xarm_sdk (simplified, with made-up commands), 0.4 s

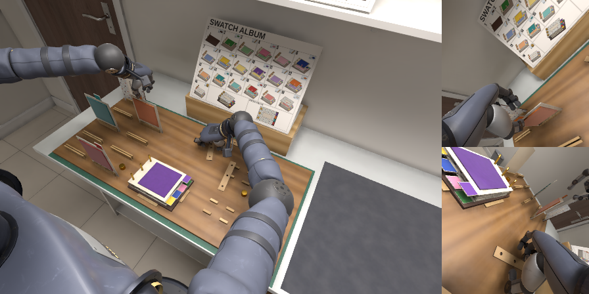R 624 66 25, 22 5 -97, -23 97 0, 27, tips 16 18 106, 16 76 108, 7 43 74, -10 40 66, -21 39 60. L 593 330 206, 3 25 -97, -100 -1 -3, 26, tips 15 -27 124, 24 -67 125, 7 -67 126, -10 -40 66, -22 -39 60. Base. Camera 92 -241 748, 58 29 -76, 48 -87 3
right.set_servo_cartesian([623.5, 66.3, 25.3, 179.9, 12.9, -166.9])
right.set_gripper_position(241)
right.move_thumb(15.9, 17.6, 106.4)
right.move_index(16.4, 76.4, 107.5)
right.move_middle(6.6, 43.2, 74.2)
right.move_ring(-9.6, 40.0, 66.1)
right.move_little(-21.4, 38.9, 59.8)
left.set_servo_cartesian([593.0, 329.6, 206.2, -178.2, 14.2, -89.2])
left.set_gripper_position(227)
left.move_thumb(14.8, -26.6, 124.2)
left.move_index(24.1, -67.3, 125.2)
left.move_middle(6.8, -67.1, 125.5)
left.move_ring(-10.3, -40.1, 66.1)
left.move_little(-21.7, -38.8, 59.7)
base.move(0.0, 0.0, 0.0)

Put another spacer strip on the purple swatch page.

right.set_servo_cartesian([624.8, 67.9, 9.1, 179.8, 12.9, -166.9])
right.set_gripper_position(163)
right.move_thumb(16.1, 22.5, 106.2)
right.move_index(17.5, 68.2, 107.5)
right.move_middle(6.6, 43.2, 74.3)
right.move_ring(-9.6, 40.1, 65.9)
right.move_little(-21.1, 39.2, 59.1)
left.set_servo_cartesian([593.2, 329.5, 206.2, -178.2, 14.3, -89.3])
left.set_gripper_position(226)
left.move_thumb(14.9, -26.6, 124.3)
left.move_middle(7.4, -67.9, 125.4)
left.move_ring(-10.4, -40.0, 65.9)
left.move_little(-21.4, -38.8, 59.8)
